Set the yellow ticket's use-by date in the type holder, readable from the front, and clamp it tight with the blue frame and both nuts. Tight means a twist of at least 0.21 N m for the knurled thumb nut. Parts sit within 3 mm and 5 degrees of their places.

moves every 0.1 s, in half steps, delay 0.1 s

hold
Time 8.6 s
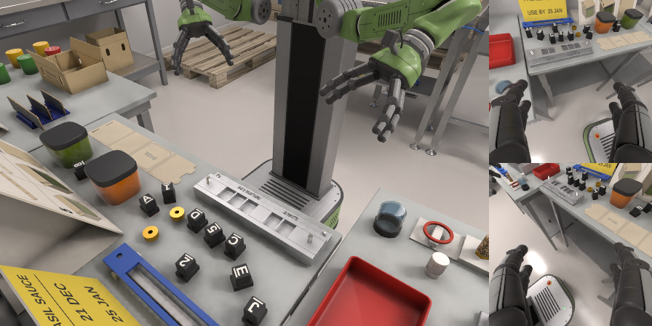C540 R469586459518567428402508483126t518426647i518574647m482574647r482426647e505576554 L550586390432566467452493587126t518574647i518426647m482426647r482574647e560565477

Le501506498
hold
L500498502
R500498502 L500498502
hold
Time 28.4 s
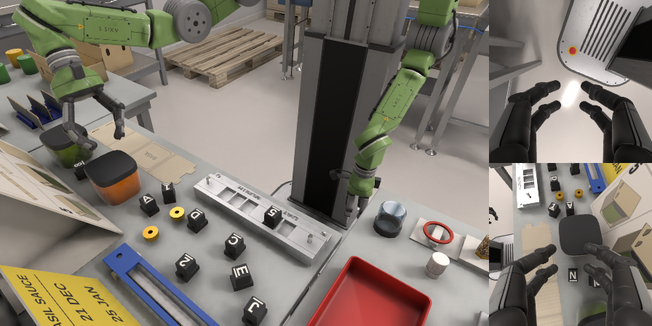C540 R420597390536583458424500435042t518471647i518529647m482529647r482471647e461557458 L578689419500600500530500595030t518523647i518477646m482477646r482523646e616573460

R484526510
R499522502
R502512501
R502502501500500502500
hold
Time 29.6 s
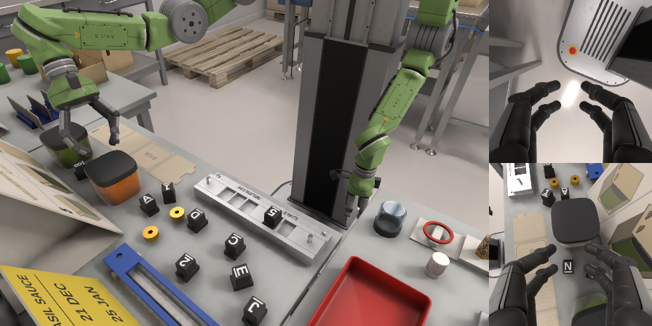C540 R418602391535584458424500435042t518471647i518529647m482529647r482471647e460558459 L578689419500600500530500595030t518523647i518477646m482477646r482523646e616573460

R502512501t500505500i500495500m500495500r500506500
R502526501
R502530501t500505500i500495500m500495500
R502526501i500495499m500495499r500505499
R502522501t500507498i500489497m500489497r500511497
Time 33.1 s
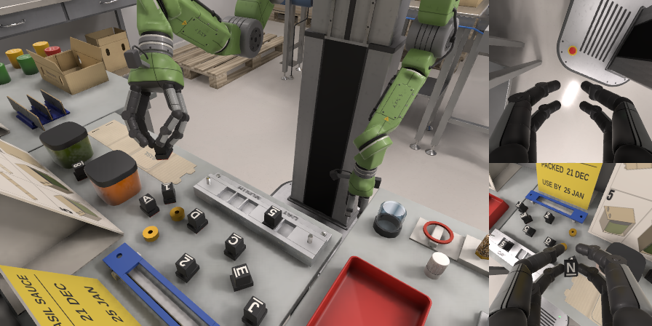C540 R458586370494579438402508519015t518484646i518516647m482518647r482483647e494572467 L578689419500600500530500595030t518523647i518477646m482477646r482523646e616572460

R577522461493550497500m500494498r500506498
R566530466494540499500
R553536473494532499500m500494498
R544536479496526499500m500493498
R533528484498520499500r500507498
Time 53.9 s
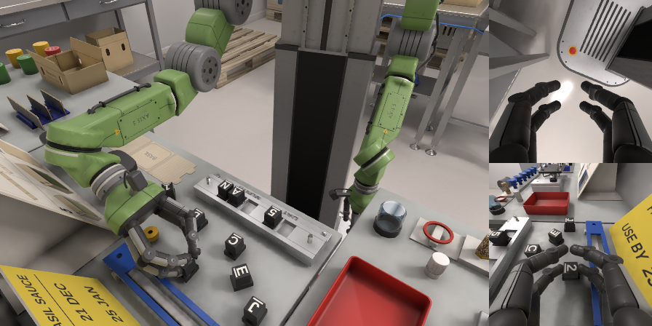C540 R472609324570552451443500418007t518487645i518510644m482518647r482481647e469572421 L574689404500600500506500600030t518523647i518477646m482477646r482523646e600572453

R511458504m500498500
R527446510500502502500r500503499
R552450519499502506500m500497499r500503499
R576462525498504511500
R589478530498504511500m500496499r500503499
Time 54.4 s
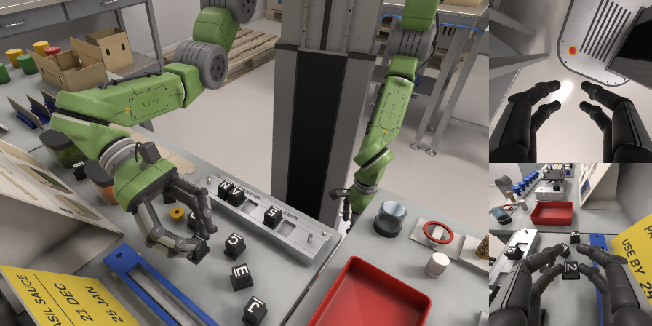C540 R480598327567554449441497419018t518483647i518517646m482519647r482481647e472573425 L574689404500600500506500600030t518523647i518477646m482477646r482523646e600572453

R589490530500504510500r500504499
R585496527500504510500m500496499
R576498525498502509500r500504498
R565500524498502509500
R554500520499502506500m500495498r500505498
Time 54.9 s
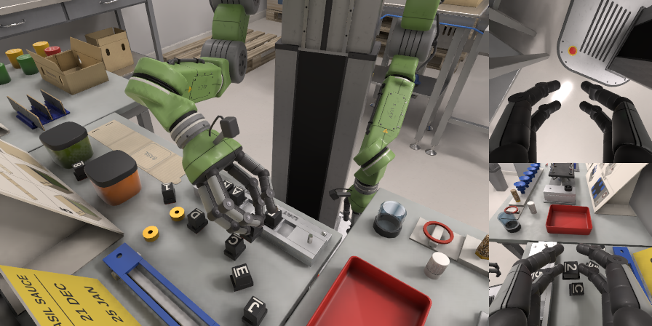C540 R503596335558561446438490422018t518483647i518517646m482519647r482482647e486577440 L574689404500600500506500600030t518523647i518477646m482477646r482523646e600572453

R545498516499502504500
R534498513499502504500
R523500509m500495498
Rm500494498
hold
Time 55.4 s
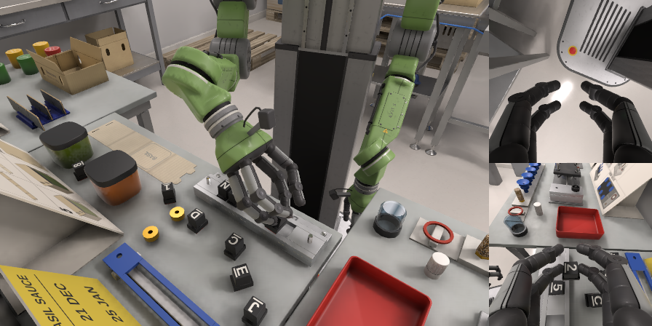C540 R511596337555562445437488423018t518483647i518517646m482518647r482482647e488578445 L574689404500600500506500600030t518523647i518477646m482477646r482523646e600572453

Rr500506498
R500498500
R505502505500500502500
R513508511
R521512518501500504500m500493498
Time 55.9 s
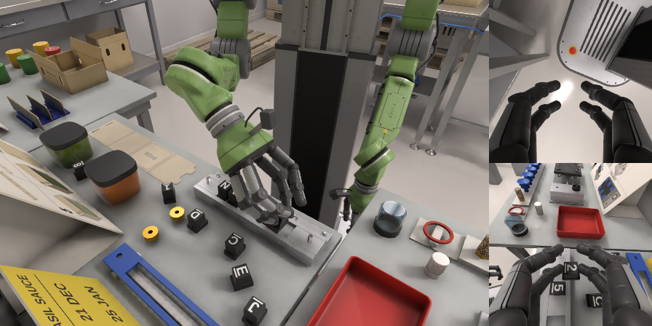C540 R512597338555563445438487423018t518483647i518517646m482518647r482482647e488578445 L574689404500600500506500600030t518523647i518477646m482477646r482523646e600572453

R521514520503500503500r500507499
R516516517503500503500
R509516510
R503516505m500493498r500507498
R500514502
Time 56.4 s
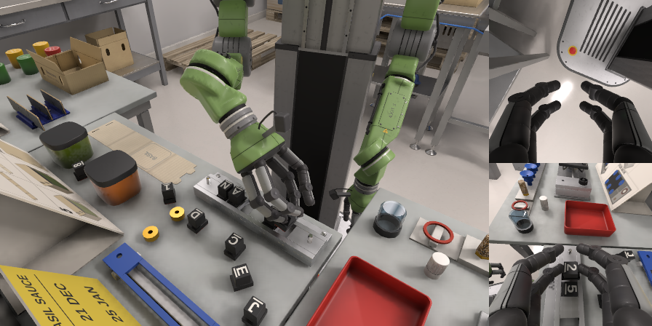C540 R516601342553565446438487423018t518483647i518517646m482518647r482482647e489579450 L574689404500600500506500600030t518523647i518477646m482477646r482523646e600572453

R502510500m500492498r500508497
R502506500
R504506501
R504506501
R500506502499500494500r500508497
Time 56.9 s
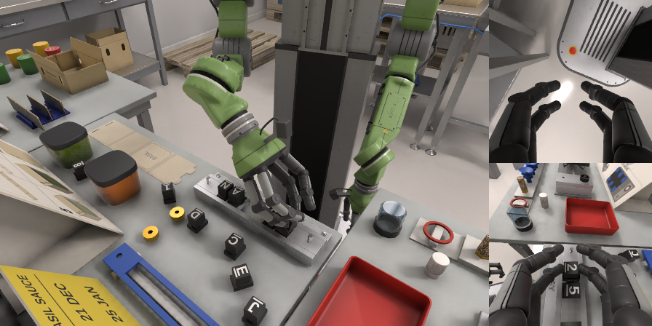C540 R517603342553565446438487423018t518483647i518517646m482518647r482482647e489579450 L574689404500600500506500600030t518523647i518477646m482477646r482523646e600572453

R494506501499500486500
R488508501501500479500m500491497
R485510499502500475500
R488508501499500478500m500490497
hold
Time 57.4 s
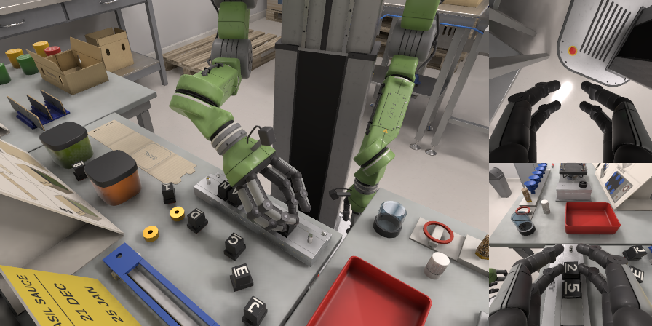C540 R514605342564555446437498423018t518483647i518517646m482518647r482482647e489580450 L574689404500600500506500600030t518523647i518477646m482477646r482523646e600572453

Rr500508497
hold
R500500500
Rt500494500i500506500m500496497r500502497
Rt500492500i500508500m500500497r500499497
Rm500501498r500498498
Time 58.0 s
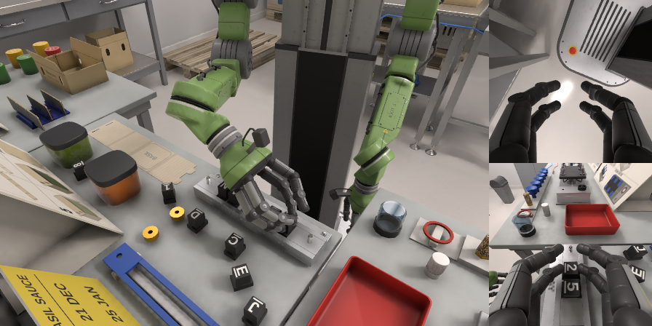C540 R514605341565554446437498423023t518480647i518519646m482518646r482481646e489580450 L574689404500600500506500600030t518523647i518477646m482477646r482523646e600572453

Rm500503499r500498499
Rm500503500r500497500
Rm500505501r500496501
Rr500496502
Rm500504502
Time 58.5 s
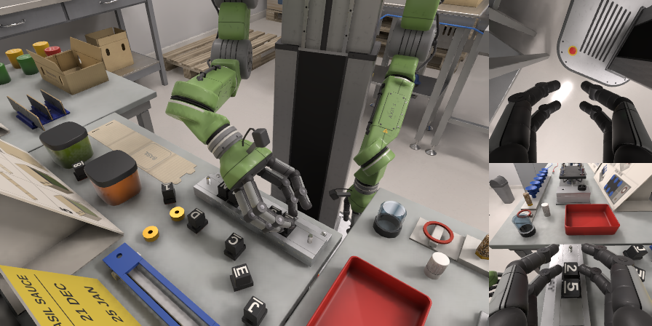C540 R514605341565554446437498423034t518475647i518525646m482522645r482477645e489580450 L574689404500600500506500600030t518523647i518477646m482477646r482523646e600572453

Rm500502501
hold
hold
R500482500t500496500i500504500m500504500r500496500
R497464495502500500500
R486464466505498503500
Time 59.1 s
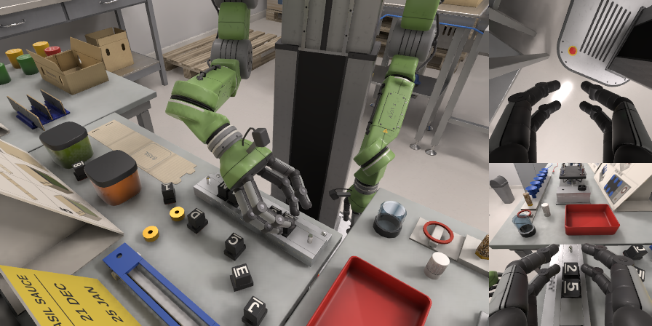C540 R514603341565554446437499423037t518473647i518526646m482526647r482474647e488580449 L574689404500600500506500600030t518523647i518477646m482477646r482523646e600572453

R475474436508496508500
R467488413511494512500
R463500406511494512500
R464506410509496512500
R467504419507496513500
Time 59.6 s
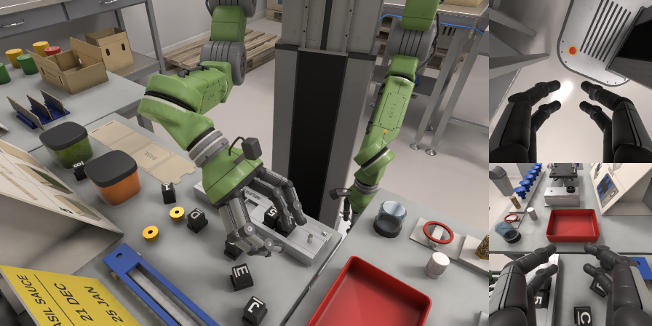C540 R507599322563563454440500420042t518471647i518529646m482529647r482471647e483572423 L574689404500600500506500600030t518523647i518477646m482477646r482523646e600572453

R474504434507496511500
R479504445506498509500
R484502459504498507500
R487500470503500505500
R492500485501500504500
